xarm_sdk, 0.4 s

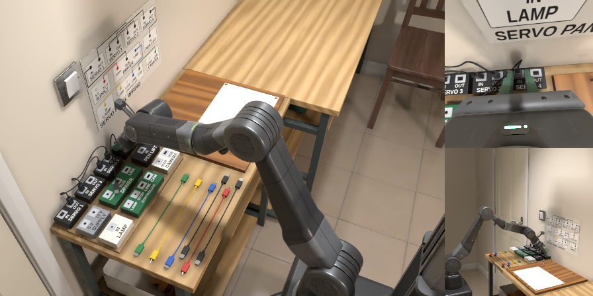R 770 -135 56, 65 0 -76, 1 -100 1, 23. Base. Camera 99 615 1045, 27 -63 -72, -91 -40 1
arm.set_servo_cartesian([769.9, -135.4, 55.6, 179.5, -40.7, 0.7])
arm.set_gripper_position(181)
base.move(0.0, 0.0, 0.0)

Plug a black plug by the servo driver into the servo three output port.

arm.set_servo_cartesian([762.5, -135.0, 64.5, 181.7, -39.1, -1.5])
arm.set_gripper_position(184)
